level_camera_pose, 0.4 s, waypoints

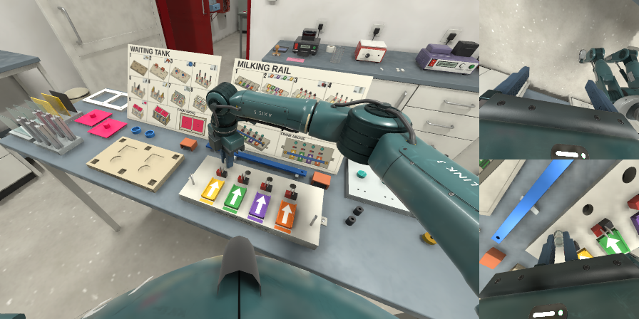R -39 417 403, 0 100 0, 62 0 -79, 17. L -472 266 106, 0 100 0, 98 0 -19, 110. Base. Head 0 45. Camera 471, 0 71 70, 100 0 0
R490604351500600500562500421017 L382566277500600500598500481110 B500500500 E500500

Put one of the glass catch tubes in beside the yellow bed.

R490606351500600500562500421011
